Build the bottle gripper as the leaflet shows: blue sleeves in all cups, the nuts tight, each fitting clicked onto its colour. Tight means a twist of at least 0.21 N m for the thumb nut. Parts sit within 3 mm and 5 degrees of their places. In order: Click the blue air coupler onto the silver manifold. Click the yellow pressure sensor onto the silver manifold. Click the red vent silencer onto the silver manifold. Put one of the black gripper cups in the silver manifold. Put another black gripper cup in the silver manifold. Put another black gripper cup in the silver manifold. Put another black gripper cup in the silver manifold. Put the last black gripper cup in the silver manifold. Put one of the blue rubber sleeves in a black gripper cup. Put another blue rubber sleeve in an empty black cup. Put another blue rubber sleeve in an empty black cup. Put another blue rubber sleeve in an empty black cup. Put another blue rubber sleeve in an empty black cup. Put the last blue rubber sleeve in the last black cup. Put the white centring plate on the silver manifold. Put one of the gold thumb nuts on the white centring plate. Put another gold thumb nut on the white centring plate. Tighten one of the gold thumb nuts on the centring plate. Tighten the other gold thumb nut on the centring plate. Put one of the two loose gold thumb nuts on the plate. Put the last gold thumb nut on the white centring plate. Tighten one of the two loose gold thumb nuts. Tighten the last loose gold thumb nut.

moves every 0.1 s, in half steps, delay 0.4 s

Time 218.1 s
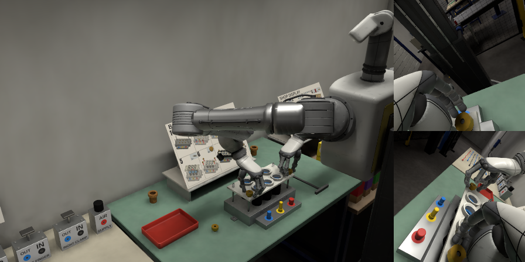C525 R601720612500600500426500433032t515526634i526574636m506573634r489546561e685625663 L551720570499600499407499537033t514474634i525425636m507425635r489455567e489622519

R501496494500442498500r500500502 L507496495504406497500
R501496494500440498500 L507498495504402499500
R501498496500438498500e450520493 L506500497504398501500
R502498498500436498500 L502498498504396501500
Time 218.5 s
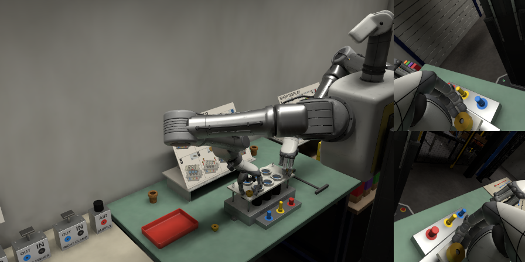C525 R601720612499600501461500408033t515526634i526575636m507575635r489543570e663609665 L550720570499600498406499465033t515474634i525425636m507425636r489457571e486625499

R500500498500436498500 L500498498504396501500
R500500498502438498500 L502500500503396504500
R500500500502438498500e437508485 L502500500501396504500
R502500500502440498500 L502498500501400504500
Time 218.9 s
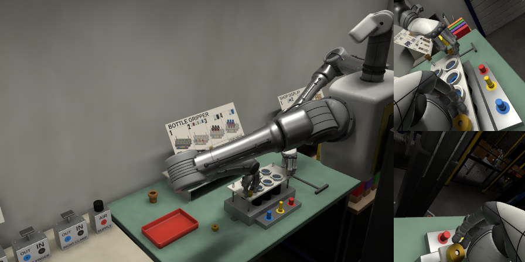C525 R601720612499600500504500400033t515526634i526575636m507575635r490543571e655613664 L551720569501600498453499412033t515474634i525425636m507425636r489457571e497653473

R502500500502444498500 L504498499501408504500
R502498500500458500500e460498488 L506498499501434504500
R502498498500480500500 L504498499501468504500
hold
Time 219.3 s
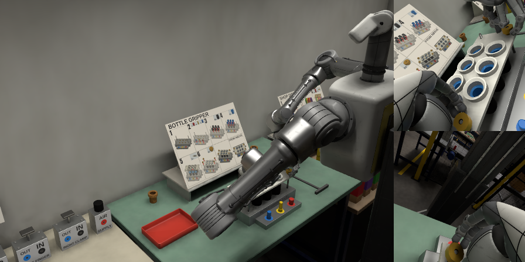C525 R600720612499600500548500413033t515526634i526575636m507575635r490543571e643615662 L551720569502600499527499404033t515474634i525425636m507425636r489457571e519680468

hold
hold
Re510514502
Re527542504
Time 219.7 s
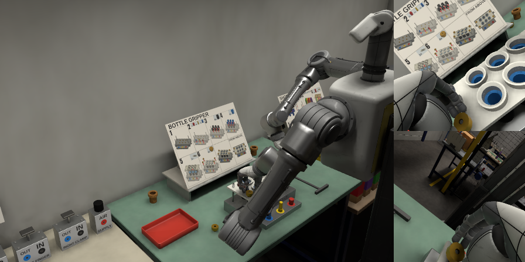C525 R601720612500600500568500427033t515526634i526575636m507575635r490543571e638614660 L551720570501600501562500421033t515474634i525425636m507425636r489457571e530689471

Re543560506
Re543564502
Re540564498
Re526546496
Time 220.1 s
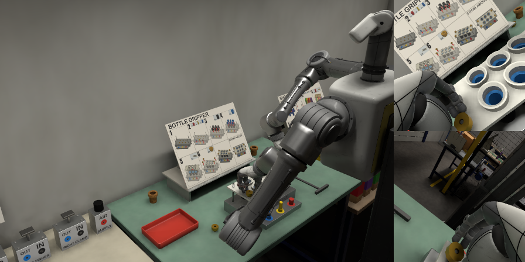C525 R600720612500600500568500427033t515526634i526575636m507575635r490543571e641618661 L551720569500600500562500421033t515474634i525425636m507425636r489457571e530690471

hold
hold
hold
hold
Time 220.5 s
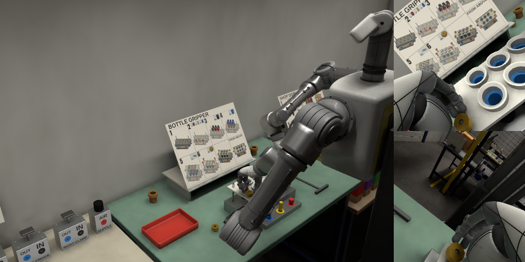C525 R601720612500600500568500427033t515526634i526575636m507575635r490543571e649630661 L551720570500600500562500421033t515474634i525425636m507425636r489457571e530690471

Ri500498500m500499500 L502500500t500499500i500503500m500501500
R504498497500502500500t501504500i500494500m500495500 L502500500500502500500t501495500i500506500m500505500
Rt501507500m500492500 L500500500500504500500t501492500i500507500m500508500
R502500500500504500500t502510501i500494500m500495500 L500498498500506500500t502490500i500507499m500507500
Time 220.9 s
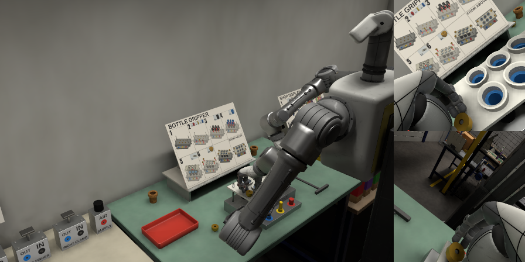C525 R600720612500600500568500427033t515526634i526575636m507575635r490543571e649630661 L551720570500600500562500421033t515474634i525425636m507425636r489457571e530690471

R500500500500506500500t500501500i500499499m500494499 L502498498500508500500t500501500m500506500
R502500500500508500500t500503499i499496499m500498499 L502498498500514500500t500494498i499505498m500503498
R502500500500514500500t501509497i498492498m499494498r500500498 L502500498500524500500t501488496i499508498m500506497r500500497
R502500500500522500500t501516495i498489497m499492496r500500497 L502500498500536500500t502481494i499510497m500508496
R502498500500538500500t501517495m499491496r500500497 L502498500500564500500t502482495r500500497e421426483
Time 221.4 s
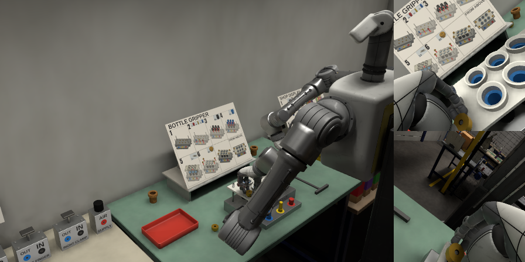C525 R601720612500600500566500425024t515530635i526571636m507569636r490543571e650630661 L551720570500600500559500419023t515470635i526430636m507430636r489457571e529688471

R502498498500554500500t501517495i499489497m500491497r500500497 L502498500500590500500t501483495i498510497r500500497
R502498500500560500500t501518495r500500497 L502498500502602498500t502482495r500500497
R502498500500562502500t501518495m500494498r500500497 L504498499502604498500t502482495r500500497
R504498499500562502500t501518495r500500497 L504498497500604498500t502482495r500499497
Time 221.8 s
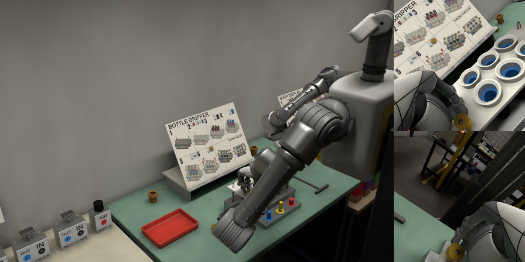C525 R601720611500600500556500417022t515530634i526569636m506568635r490543569e655631661 L551720570500600500539500408021t515469634i526432636m507431635r489457568e519680468

R504498499500562502500t501518495r500501497e559494503 L504498499500602498500t502482495r500499497
R504500499498562502500t501518495r500501497 L504498499499600496500t502482495r500499497
R504498499498560502500t501518495 L504498497499598496500t502482495
R504498499500558502500t501518495r499501498 L502498498498596498500t502481495i499508498r500499498
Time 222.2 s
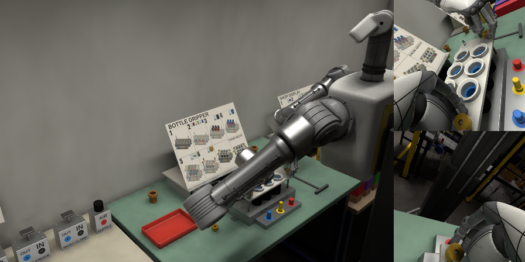C525 R600720611501600501514501401021t515530634i527569636m507566635r490544565e668631663 L551720570498600500466499406021t515469634i526432635m507431635r489456565e497653473

R504498497500556502500t501518495 L500498500498594500500t502481495
R504498497498558502500t501518495r500501499 L502498500498598500500t502482495r500498499
R503498495498560502500t501518495r500502499 L504498499498602498500t502482495i498510497
R503498495500562500500t501518495 L504498499496604499500t501482495
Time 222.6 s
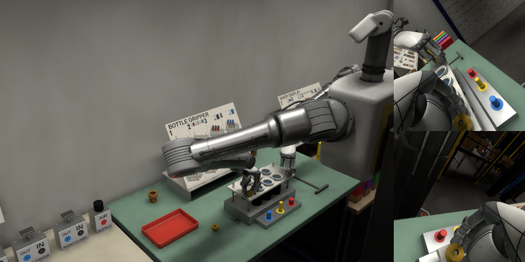C525 R600720612501600500470501405021t515530634i527569636m507566635r490545562e680631662 L551720570499600501412500453021t515470634i526432635m507432635r489455562e486624500

R503498495500562500500t501518495 L504498499498606500500t502482495
R503498493500562502500t501518495 L506498499498606502500t501482495e539506601
R503498493500562502500t501518495 L506498497498606502500t501482495
R503498493500560502500t501518495 L501498496498600502500t501482495i499512497m500505498e543494589
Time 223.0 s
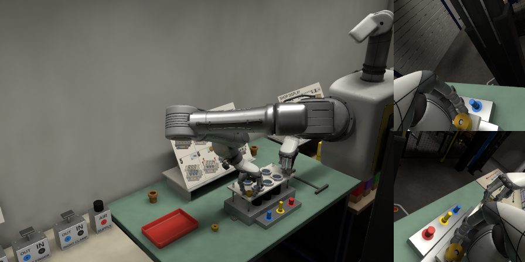C525 R600720612501600500433500426021t515530634i527568636m507566635r489546560e693637658 L551720570500600501403500523021t515469634i526431636m507431635r489453560e489621520

R501498494502554502500t501518495 L501498494498588502500t501482494i499513496
R501498494502538502500t501518495 L497498494498560502500t501483495m500502499
Rt501518495i497489497 L495498495498526502500t501483495i498514496
Rt501517495 Lt501483495
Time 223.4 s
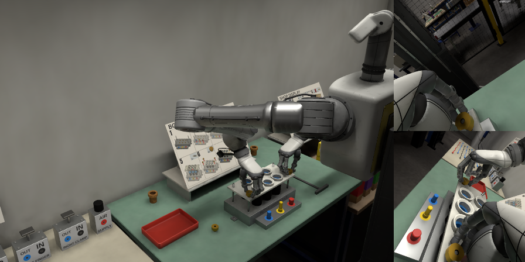C525 R601720612501600499407500462021t515530634i527569636m507567635r489547560e705652648 L552720570501600501446500584020t515469634i525430636m507434634r489453560e497621539

Rt501517495 Lt501483495
Rt501516496i498490497m500494498 Lt501484495i499513496m501500500
Rt500507498i499495499m500497499 Lt500493498i500506498m501500500
R501498494t500499500i501500500m500501500 L493500497500496502500t500501500i501500500m499500500
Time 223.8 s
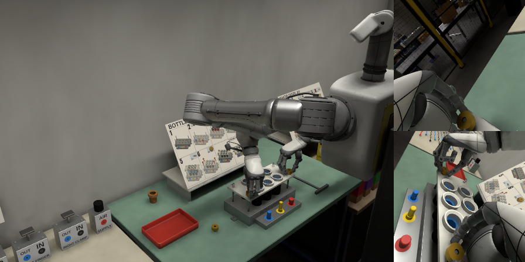C525 R601720612500600500401500483021t515531634i526569636m507567635r489547560e709659642 L552720570501600500479501598019t515468634i525429636m506436634r489453560e501621545

R501498494500496498500i500501500 L493500497502492500500i500499500m500499500
R501500494500492498500 L493498495502488500500t500501500m500499500
R499500494500488500500t500499500i499501500m500501500 L495498495500480500500i499499500m501498500
R499498496500482500500t500498500i500502500m500502500 L495500497500468502500t500501500i500498500m500497500
R501498496500468500500t499495500i500506500m500506500r500499502 L495500497500442502500t499504500i500495500m500493500r500501502
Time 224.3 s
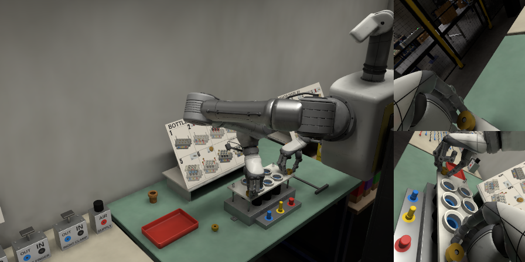C525 R601720612500600500402500483024t515529634i527570636m506569636r489547560e708658643 L552720570500600499477501597021t515470634i526428636m506436634r489453560e501621545

R499498496500450500500i500505499m500507499r500497506 L497500496500414500500t499505500i500497499m500491501r500502505e466502436
R497498496500442500500t500499500i499502499m500504500r500497507 L497500496502396498500t499503500i500499499m501491501r500503507
R498498500500440500500r500498507 L497498496502392498500t500500499m501496501r500502507e460498405
R500498498500438500500i500499500r500499505 L499498496500390498500t500499500m501500501r500501505
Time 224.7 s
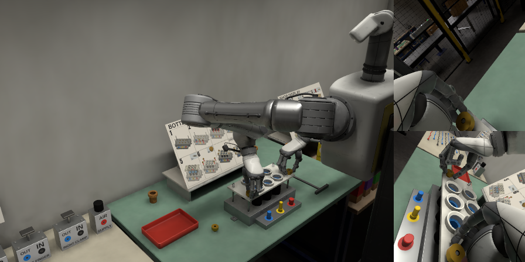C525 R601720612500600500404500471028t515528634i526572636m506571636r489547560e706653647 L552720570500600500459500591025t515471634i525426636m506433634r489453560e497622539

R500496498500438498500t500501500r500500504 L500496498502390500500t500499500i500501500r500500504
R500496498500440498500e420444530 L499498496502396500500m500501500e477488410
R500496498500444498500 L501498496502402498500e484508407
R502496498498444498500 L505498495504404497500e494556380
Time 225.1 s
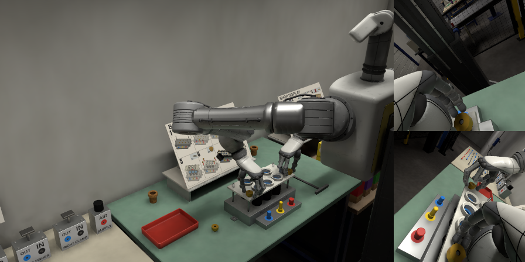C525 R601720612500600500425500434034t514526634i525575635m506576635r489544568e693637658 L551720570499600500408500540034t515474634i525424636m507424635r489456568e490621521

R500498498500444498500 L505496495504406497500
R497496496500446498500 L505496495504404497500
R499498496500444498500 L504498497504398499500
R502498498500440498500 L502498498504392501500
